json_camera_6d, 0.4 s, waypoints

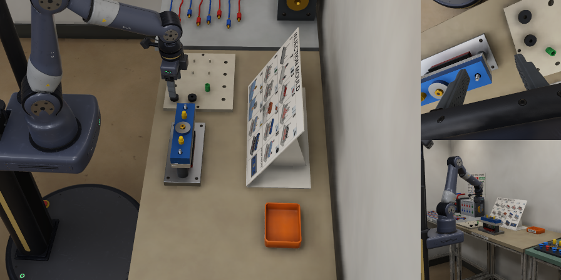R -108 -170 1896, 4 64 77, 15 -76 63, 70. Base. Camera 1523, -4 -64 -77
{"arm": {"position": [-0.108, -0.170, 1.896], "rotation": [-0.988, -0.091, 0.123, 0.149, -0.760, 0.632], "gripper": 0.070}, "base": [0.000, 0.000, 0.000]}

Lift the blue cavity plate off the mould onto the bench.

{"arm": {"position": [-0.098, -0.108, 1.844], "rotation": [-0.530, -0.636, 0.562, 0.847, -0.425, 0.318], "gripper": 0.070}, "base": [0.000, 0.000, 0.000]}
